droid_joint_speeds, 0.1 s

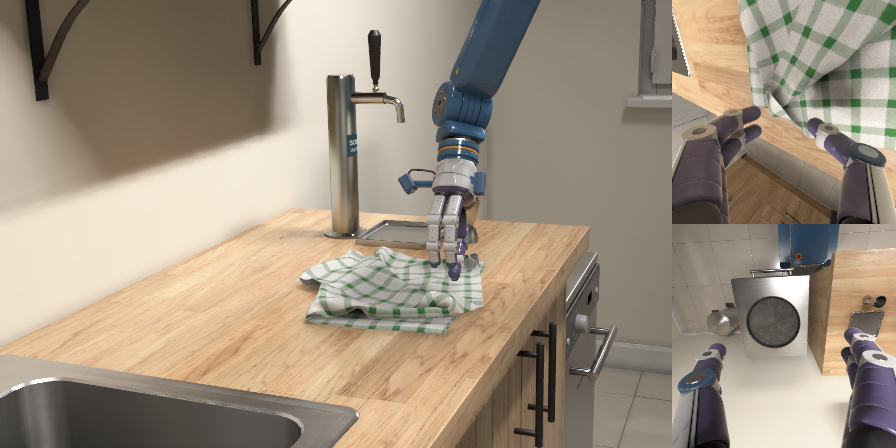R joints 165 1 84 -1 -79 -90, 533 -234 1334, 0 0 -100, 0 100 0, 126, tips 0 -75 146, 12 74 147, -12 74 147. L joints 133 38 108 -91 -52 143, 457 502 976, -7 51 -86, 4 -86 -51, 50, tips 0 34 145, 12 -33 146, -12 -33 146. Torso joints 838. Camera 76 1709 1340, 40 -88 -23, -91 -41 -4

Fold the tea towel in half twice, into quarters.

[0.01, 0.00, 0.01, 0.00, 0.00, 0.00, 0.00, 0.000, 0.000, 0.000, 0.000, 0.000, 0.000, 0.000, 0.000, 0.000, -0.24, -0.11, -0.11, 0.05, 0.07, 0.27, 0.60, 0.000, 0.000, 0.000, 0.000, 0.000, 0.000, 0.000, 0.000, 0.000, 0.000]
